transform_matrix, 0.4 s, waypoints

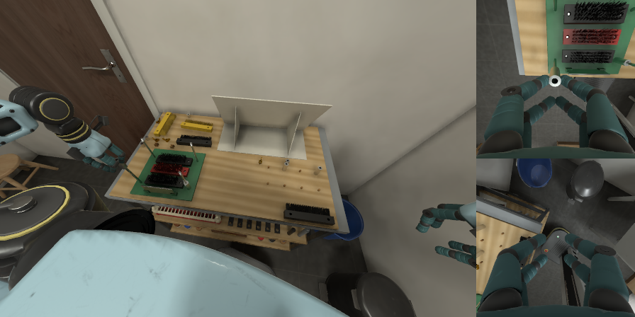R 345 -349 233, 0 0 -100, -79 -61 0, 26, tips 18 -21 131, 19 21 131, -19 22 131, -19 -21 131. L 220 501 189, 1 1 -100, 27 -96 0, 12, tips 19 13 131, 19 -15 131, -19 -7 129, -19 7 129. Base. Head 23 54. Camera 118 29 610, 54 23 -81, 39 -92 0
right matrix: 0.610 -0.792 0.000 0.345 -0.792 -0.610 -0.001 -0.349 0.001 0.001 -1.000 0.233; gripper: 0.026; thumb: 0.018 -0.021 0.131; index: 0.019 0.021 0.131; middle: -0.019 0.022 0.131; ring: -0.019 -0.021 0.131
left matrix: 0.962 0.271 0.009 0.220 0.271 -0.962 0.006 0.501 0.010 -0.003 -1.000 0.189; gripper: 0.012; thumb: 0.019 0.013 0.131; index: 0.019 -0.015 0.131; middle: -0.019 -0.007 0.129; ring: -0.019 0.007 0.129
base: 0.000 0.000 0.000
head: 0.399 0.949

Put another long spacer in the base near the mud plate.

right matrix: 0.611 -0.792 0.000 0.346 -0.792 -0.611 -0.001 -0.349 0.000 0.001 -1.000 0.233; gripper: 0.027; thumb: 0.019 -0.022 0.131; index: 0.019 0.020 0.131
left matrix: 0.963 0.271 0.002 0.220 0.271 -0.963 0.003 0.502 0.003 -0.002 -1.000 0.172; gripper: 0.000; thumb: 0.019 0.011 0.131; index: 0.019 -0.011 0.130; middle: -0.019 -0.011 0.130; ring: -0.019 0.012 0.131
base: 0.000 -0.001 -0.001
head: 0.398 0.948
